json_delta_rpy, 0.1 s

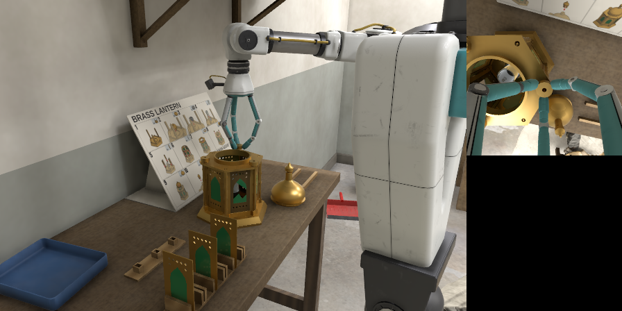R 545 -318 178, 0 0 -100, -10 -100 0, 19, tips 0 -16 199, 13 9 200, -14 7 199. Base. Camera -82 499 511, 59 -74 -33, -79 -62 -1

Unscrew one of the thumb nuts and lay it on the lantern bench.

{"arm": {"rotation": {"roll": 0.0, "pitch": 0.0, "yaw": 12.9}, "grip": 0.02}}
